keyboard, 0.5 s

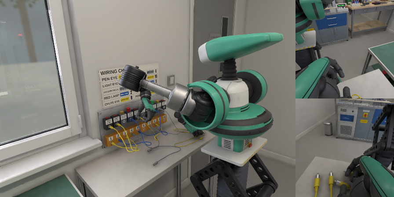R 352 643 1263, 43 85 31, 57 0 -82, 10, tips 17 29 106, 17 65 108, 6 43 74, -10 40 66, -21 39 59. L -56 387 929, -45 84 -29, -65 -9 75, 13, tips 18 -27 106, 17 -67 107, 7 -43 74, -10 -40 66, -21 -39 59. Base. Camera 666, -1 27 96, 100 5 0

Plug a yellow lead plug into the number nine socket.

R> a2 f7 w4 k1 L> x1
